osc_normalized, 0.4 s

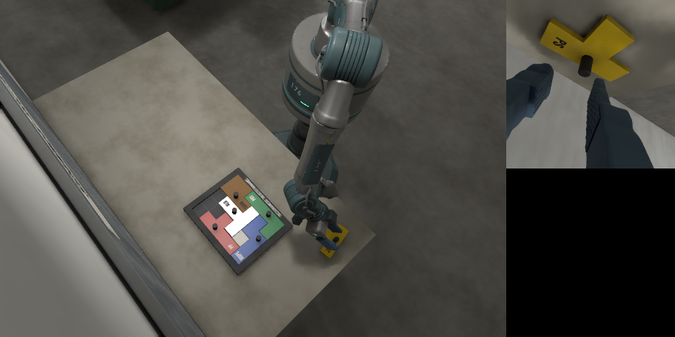R 420 427 65, -35 52 -78, -85 -53 3, 40. Base. Camera 878 430 1103, -35 -29 -89, -74 67 7

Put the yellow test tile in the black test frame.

[-0.037, 0.073, -0.133, 0.000, 0.000, 0.000, 0.10, 0.000, 0.000, 0.000]
